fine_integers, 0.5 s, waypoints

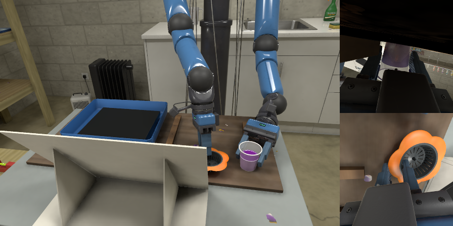R 695 9 820, 26 10 -96, 90 33 28, 26. L 719 140 825, 84 -39 -38, 42 91 0, 55. Base. Camera 1291 47 1297, -84 -21 -49, -20 98 -6
69458,881,82012,16936,24303,3463,2578,71865,14036,82459,4202,19217,-2824,5504,0,0,0

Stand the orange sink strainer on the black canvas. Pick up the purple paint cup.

69484,830,83615,16945,24305,3449,0,71886,14028,82514,4216,19237,-2817,5053,14,16,2
